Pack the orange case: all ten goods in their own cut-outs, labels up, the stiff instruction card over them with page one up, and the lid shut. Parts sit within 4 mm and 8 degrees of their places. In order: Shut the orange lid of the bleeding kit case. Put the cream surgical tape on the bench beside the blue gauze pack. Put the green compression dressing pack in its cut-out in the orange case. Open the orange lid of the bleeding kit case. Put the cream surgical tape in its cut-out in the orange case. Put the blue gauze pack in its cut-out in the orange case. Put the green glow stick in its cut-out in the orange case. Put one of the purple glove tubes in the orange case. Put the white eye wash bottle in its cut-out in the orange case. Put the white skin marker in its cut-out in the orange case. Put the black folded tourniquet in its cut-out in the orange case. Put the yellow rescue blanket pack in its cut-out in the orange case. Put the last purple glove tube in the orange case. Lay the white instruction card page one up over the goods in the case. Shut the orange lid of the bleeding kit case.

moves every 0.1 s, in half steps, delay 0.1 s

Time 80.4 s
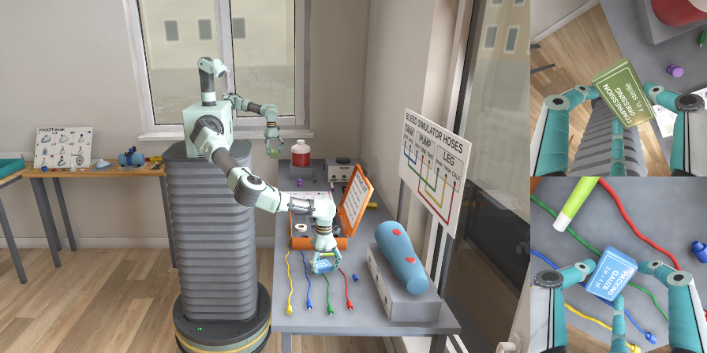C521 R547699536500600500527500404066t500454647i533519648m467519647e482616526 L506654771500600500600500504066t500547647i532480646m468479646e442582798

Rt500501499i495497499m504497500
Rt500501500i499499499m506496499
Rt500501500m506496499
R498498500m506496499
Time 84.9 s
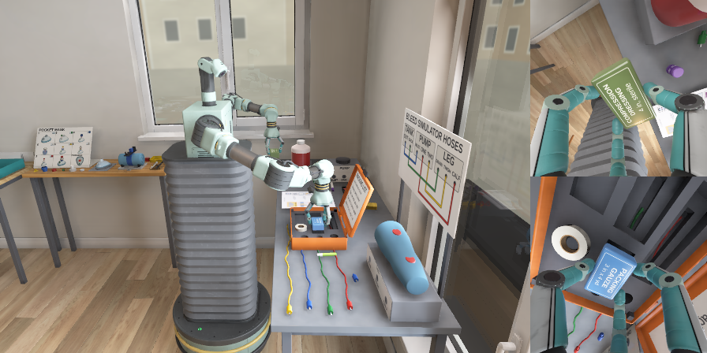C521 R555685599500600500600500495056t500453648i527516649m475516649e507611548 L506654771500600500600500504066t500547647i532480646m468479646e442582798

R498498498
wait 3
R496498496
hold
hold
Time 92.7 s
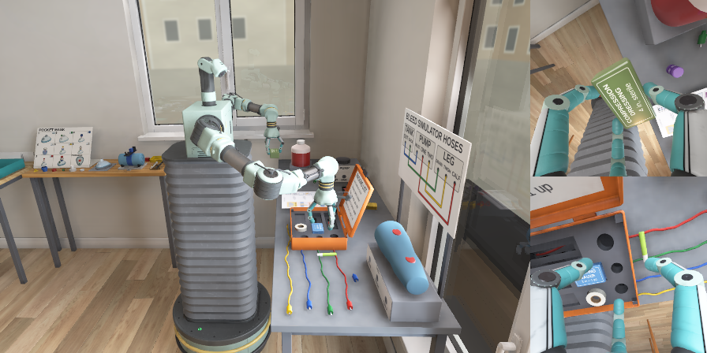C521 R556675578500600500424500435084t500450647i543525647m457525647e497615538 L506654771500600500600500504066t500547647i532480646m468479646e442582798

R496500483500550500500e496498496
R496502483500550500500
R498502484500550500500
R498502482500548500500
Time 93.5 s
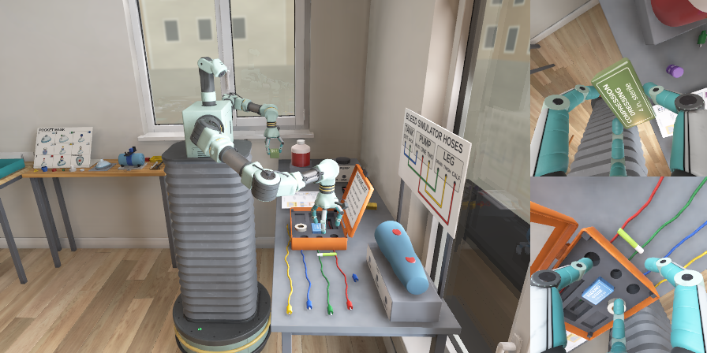C521 R556676573500600500401500486084t500450647i543525647m457525647e495615536 L506654771500600500600500504066t500547647i532480646m468479646e442582798

R498502484500548500500
R498502484500548500500
R500502484500550498500e498500498
R498504486500550500500e498498498
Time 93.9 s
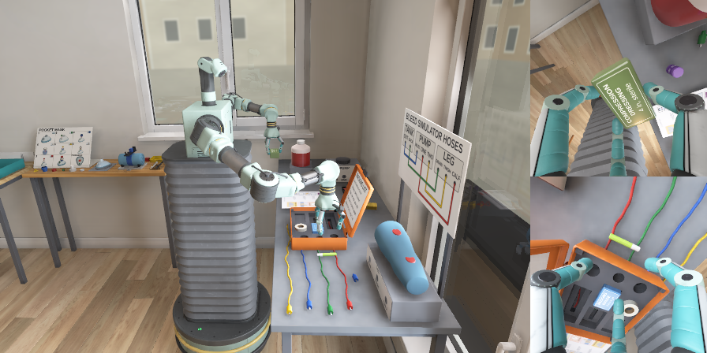C521 R556677570500600500401500514084t500450647i543525647m457525647e494616536 L506654771500600500600500504066t500547647i532480646m468479646e442582798

R500504486500550500500
R500504484500550500500
R500504484500548500500e500502500
R498502484500548500500e496498496
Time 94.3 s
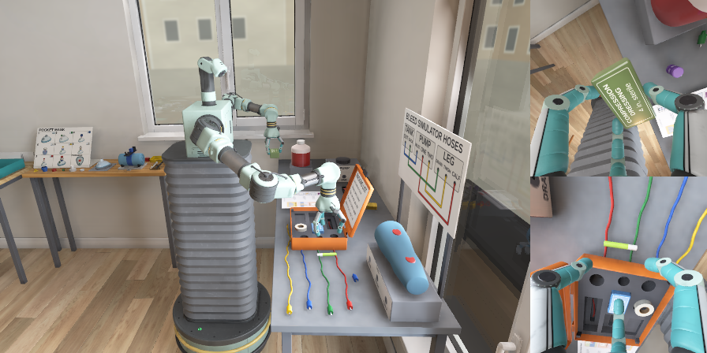C521 R556678568500600500409500542084t500450647i543525647m457525647e493616535 L506654771500600500600500504066t500547647i532480646m468479646e442582798

R498502484500548500500
R496502483500550500500
R496504483500550500500
R498506484500550500500
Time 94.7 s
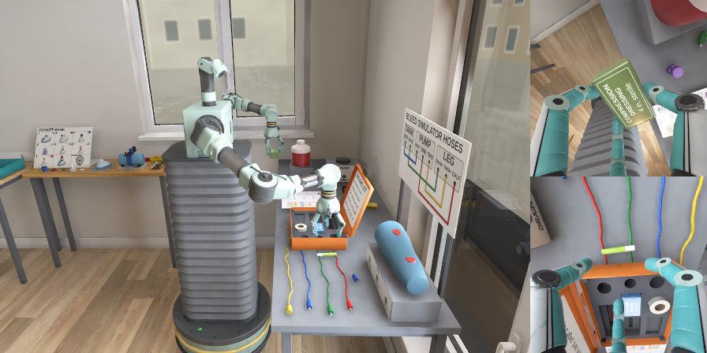C521 R556679565500600500425500566084t500450647i543525647m457525647e492616535 L506654771500600500600500504066t500547647i532480646m468479646e442582798

R498506484500550498500e498500498
R498506486500550500500
R498502484500550500500
R498504484500548500500
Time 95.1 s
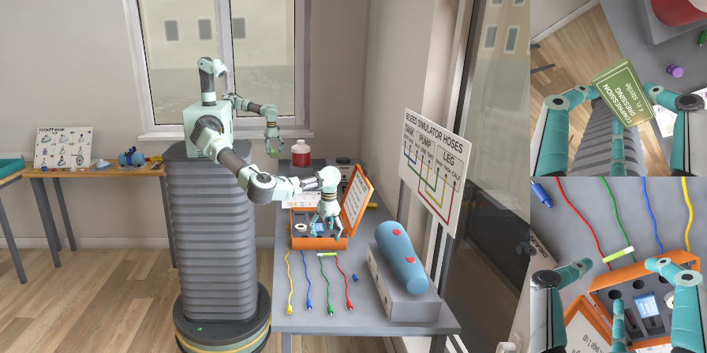C521 R556680563500600500450500587084t500450647i543525647m457525647e492617534 L506654771500600500600500504066t500547647i532480646m468479646e442582798

R498506484500548500500
R498506486500548500500e498502500
R500506486500550500500
R498506486500548500500
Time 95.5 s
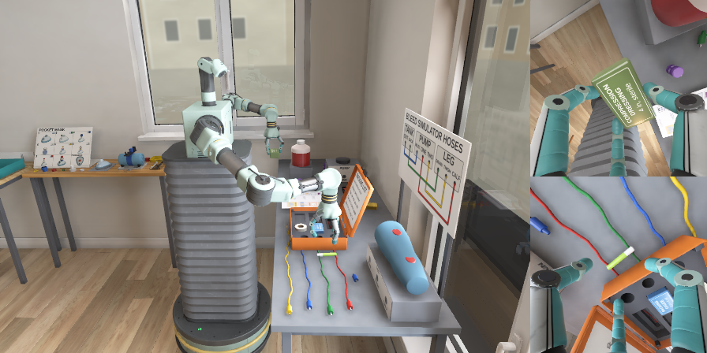C521 R556681560500600500476500597084t500450647i543525647m457525647e491618534 L506654771500600500600500504066t500547647i532480646m468479646e442582798

R499506488500542498500
hold
R496502496500512500500
hold
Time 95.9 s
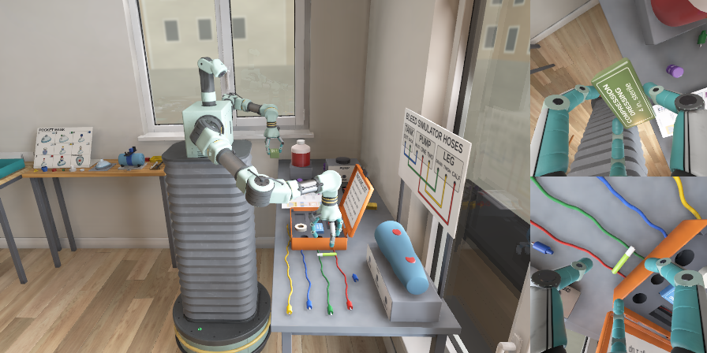C521 R556682559500600500491500600084t500450647i543525647m457525647e490619534 L506654771500600500600500504066t500547647i532480646m468479646e442582798

hold
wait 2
R498502498500508500500
R498506496500514500500
R498506496500514500500
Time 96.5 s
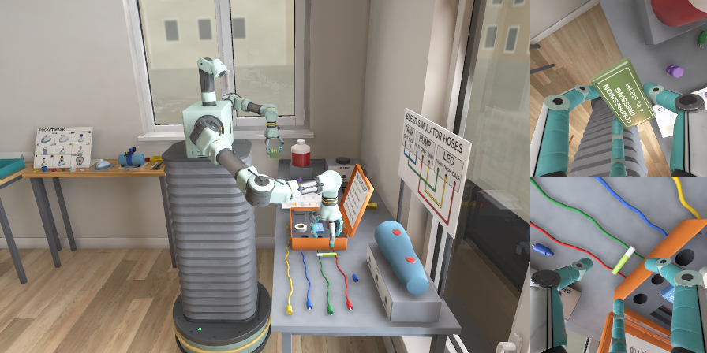C521 R556683559500600500494500600084t500450647i543525647m457525647e490619534 L506654771500600500600500504066t500547647i532480646m468479646e442582798

hold
hold
hold
R496510502510504499500t500504500i497498500m504498500
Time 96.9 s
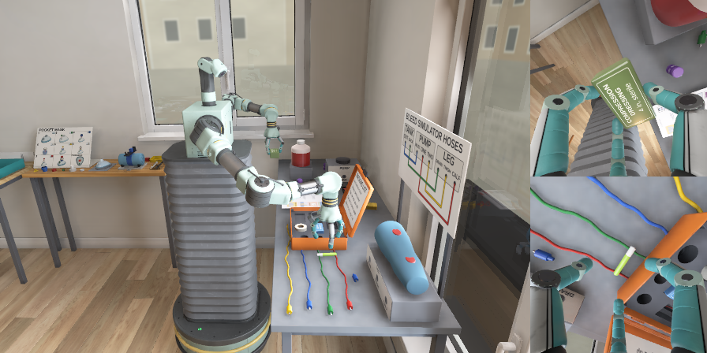C521 R556683558500600500498500600084t500450647i543525647m457525647e490620534 L506654771500600500600500504066t500547647i532480646m468479646e442582798

R495524506522508498500t500512500i490494500m510494500
R495542508530510499500t500512500i490494500m510494500
R497552508530510497500t500512500i490494500m510494500
R497560510522506498500t500510500i490494500m510494500
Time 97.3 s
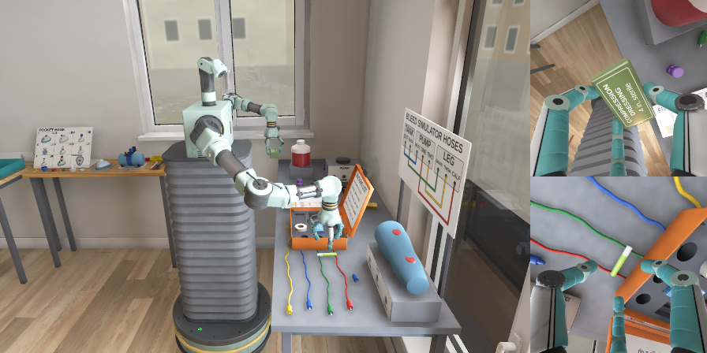C521 R556688560500599512502488599064t500461647i535520647m465520647e487624535 L506654771500600500600500504066t500547647i532480646m468479646e442582798

R497562512t500504499i496497499m504497499
R497556510t500503500i498499500m502499500
R497546506t500502499i498499499m502499499
R498528502t500506499i493496499m506496499
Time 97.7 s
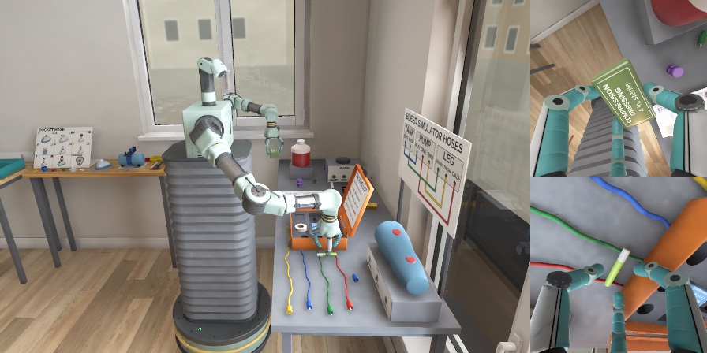C521 R556698562501598519504481598050t500468646i529517646m471517646e487629538 L506654771500600500600500504066t500547647i532480646m468479646e442582798

R498514500t500501500i499500500m501500500
R499504494494500499500t500503499i496498499m504498499
R497500488490500499500t500498501i501501501m499501501
R498498486486498500500t500499501i500500501m500500501
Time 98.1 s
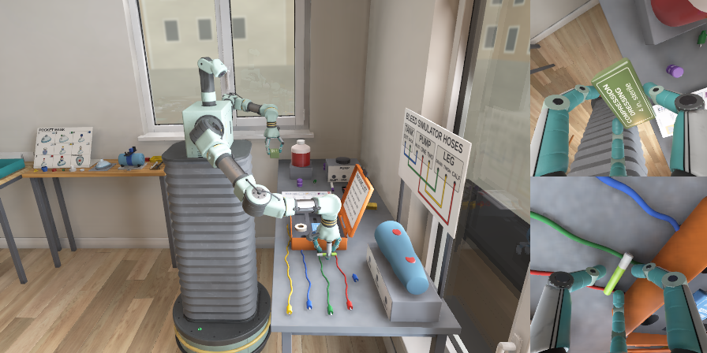C521 R556701562501598518504482598042t500471646i525515646m475515646e487630539 L506654771500600500600500504066t500547647i532480646m468479646e442582798

R497498488484498500500
R497498490482496500500
R497498490482496500500
R497498490484496500500
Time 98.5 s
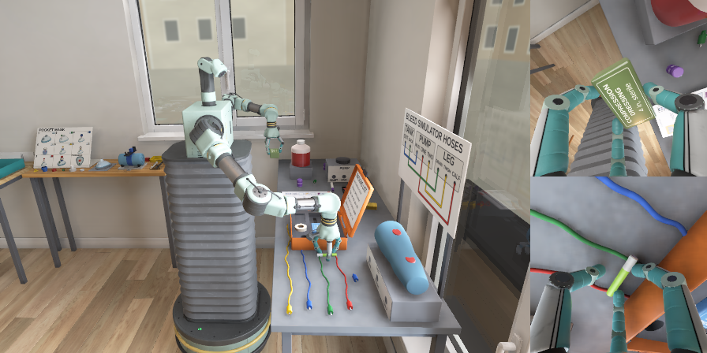C521 R556701559501600509502491600044t500470647i526515647m474515647e488629539 L506654771500600500600500504066t500547647i532480646m468479646e442582798

R497498490484498500500e514488504
R496500496e514490504
R498500502e512488501
hold
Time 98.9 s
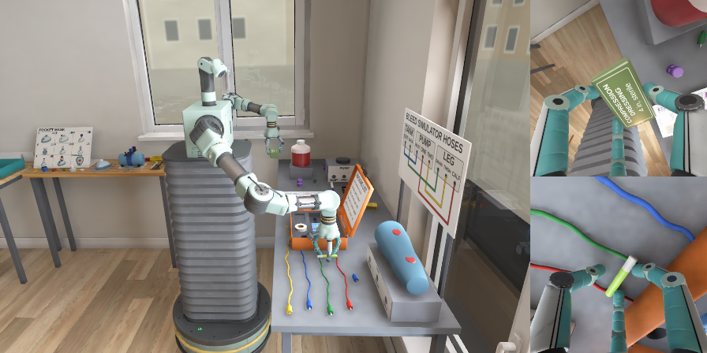C521 R556701558501600500501500600044t500470647i526515647m474515647e489627539 L506654771500600500600500504066t500547647i532480646m468479646e442582798

R498498504
hold
hold
hold
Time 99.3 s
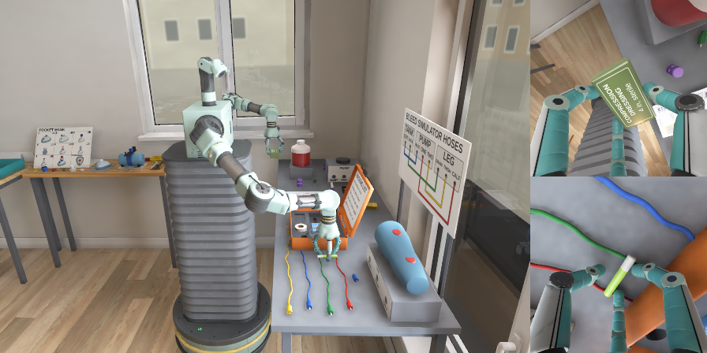C521 R556701559501600500501500600044t500470647i526515647m474515647e489627538 L506654771500600500600500504066t500547647i532480646m468479646e442582798

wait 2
R498502500
R498506500
R498508500
R498506500
R498498498
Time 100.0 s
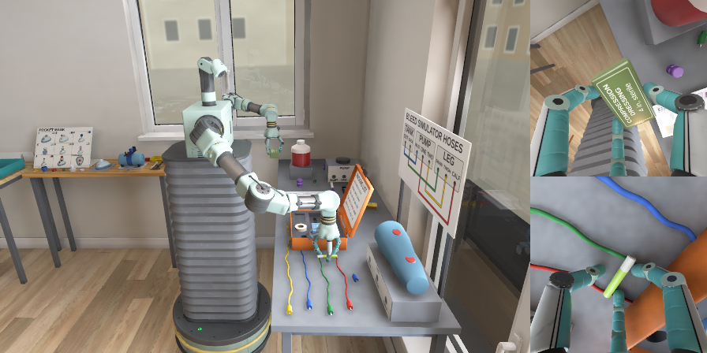C521 R556702559500600500501500600044t500470647i526515647m474515647e489627539 L506654771500600500600500504066t500547647i532480646m468479646e442582798

hold
hold
hold
hold
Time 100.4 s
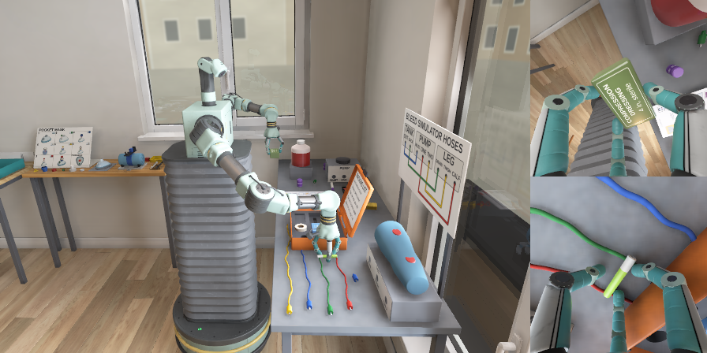C521 R556702559500600500501500600044t500470647i526515647m474515647e489627539 L506654771500600500600500504066t500547647i532480646m468479646e442582798

hold
Rt500504500i496498500m503498500
Rt500506500i495497500m504497500
R498498500m504497500
Rt500506500i495497500m504497500
Rt500506500i495497500m505497500
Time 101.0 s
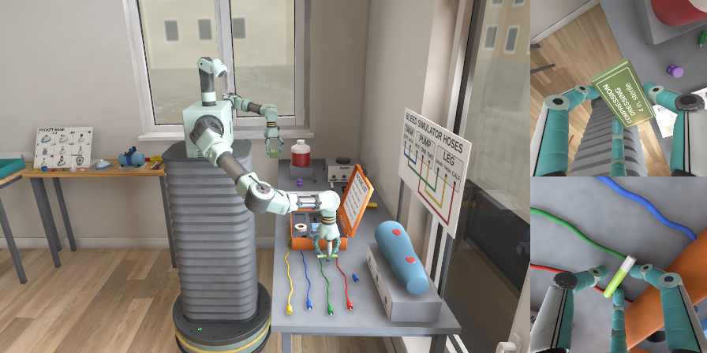C521 R556702559500600500501500600033t500476647i521512647m478512647e489627539 L506654771500600500600500504066t500547647i532480646m468479646e442582798

Rt500506500i495497500
Rt500506500i495497500m505497500
Rt500506500i495497500m505497500
Rt500506500i495497500m505497500
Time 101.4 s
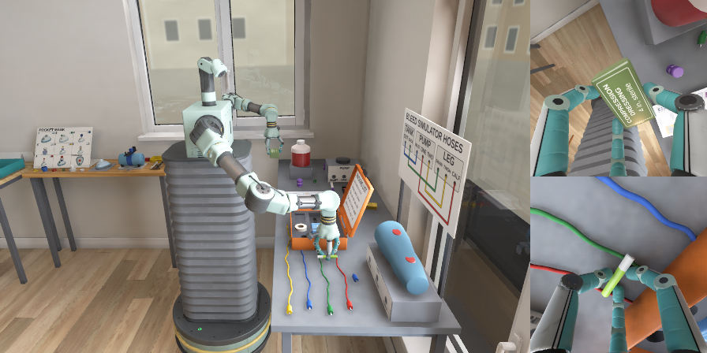C521 R556702559500600500501500600022t500483647i517510647m483510647e489627539 L506654771500600500600500504066t500547647i532480646m468479646e442582798

Rt500500499i495497500m505497500
Ri494496499m506497499
Ri493496499m506496499
Ri494496499m506496499
